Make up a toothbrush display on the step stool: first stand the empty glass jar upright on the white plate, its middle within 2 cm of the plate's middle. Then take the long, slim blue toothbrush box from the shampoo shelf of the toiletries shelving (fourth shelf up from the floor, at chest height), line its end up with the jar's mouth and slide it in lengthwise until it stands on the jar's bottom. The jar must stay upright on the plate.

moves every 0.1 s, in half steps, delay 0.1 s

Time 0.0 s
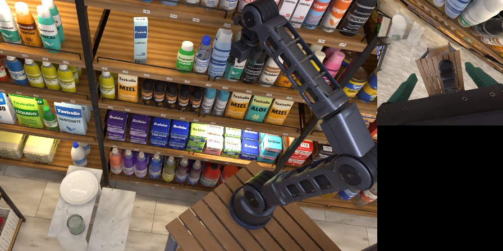C557 R569718452500600501578500563110e643704360

hold
R490512497500502500500
R478530491500504500500
R459554485500506500500
R442576477500508500500
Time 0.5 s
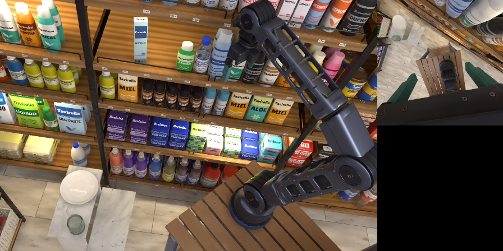C557 R567721452500600501579500561110e643704360

R429592473500510500500
R424600469500510500500
R422604469500510500500
R422606469500512500500
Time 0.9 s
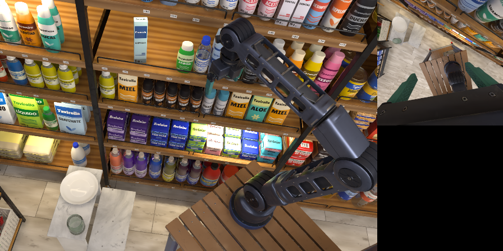C557 R555737447500600501582499557110e642704360

R422606469499512502500
R420606468499512502500
R420604468499512502500
R420604468500512500500
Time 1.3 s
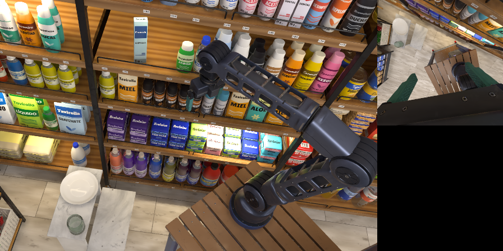C557 R542756441501600500586499551110e639702362

R420602468500512500500
R420602468501510503500
R420604468501510503500
R421604466499510502500
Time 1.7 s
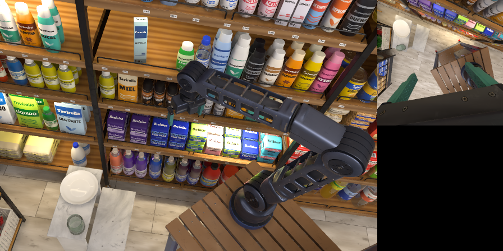C557 R529772437501600500589499545110e633700368

R420604468499512502500
R420604468499512502500
R420604468499512502500
R422604469500512500500
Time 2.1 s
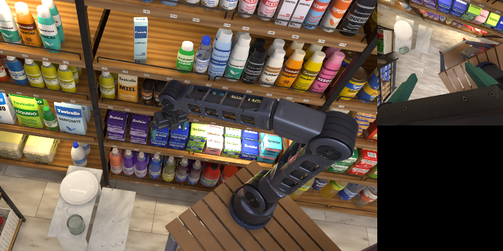C557 R515790431500600501592499539110e624698378

R422604469500512500500
R421604470500510500500
R419604470499510502500
R419604470499510502500
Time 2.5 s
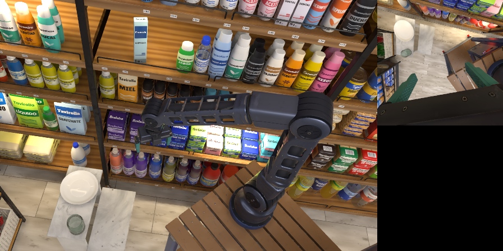C557 R500811425501600500595499532110e610697394

R419604470499512502500
R417604469499512502500
R417604469501512503500
R419604470501512503500
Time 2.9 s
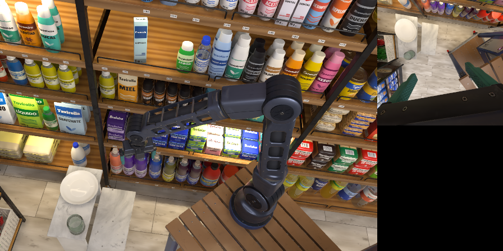C557 R486829420501600500597499525110e592700410

R421606470500512500500
R419606470500512500500
R419606470500510500500e376558544
R419606470501510503500e380562535
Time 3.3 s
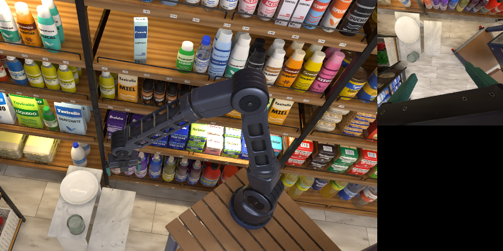C557 R472847414501600500598499518110e571708421

R421606470499512502500
R420606468499512502500
R420606468500512500500
R420604468502510501500
